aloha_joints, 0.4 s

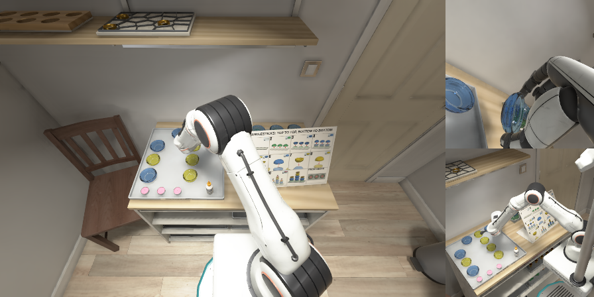R joints -34 45 98 -111 77 104, 712 152 115, 30 -48 -82, 76 -40 51, 55, tips 21 14 176, 21 116 178, 9 63 90, -14 60 80, -31 59 73. Torso joints 586. Base. Head 0 50. Camera 19 158 828, 64 0 -77, 0 -100 0
[-0.593, 0.794, 1.716, -1.929, 1.342, 1.820, 0.40, 0.021, 0.014, 0.176, 0.021, 0.116, 0.178, 0.009, 0.063, 0.090, -0.014, 0.060, 0.080, -0.031, 0.059, 0.073, 0.586, 0.000, 0.000, 0.000, -0.001, 0.881]

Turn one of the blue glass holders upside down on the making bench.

[-0.587, 0.838, 1.630, -1.848, 1.451, 1.955, 0.29, 0.022, 0.026, 0.176, 0.022, 0.103, 0.177, 0.009, 0.063, 0.090, -0.015, 0.060, 0.079, -0.030, 0.058, 0.073, 0.586, 0.000, 0.000, 0.000, -0.002, 0.881]
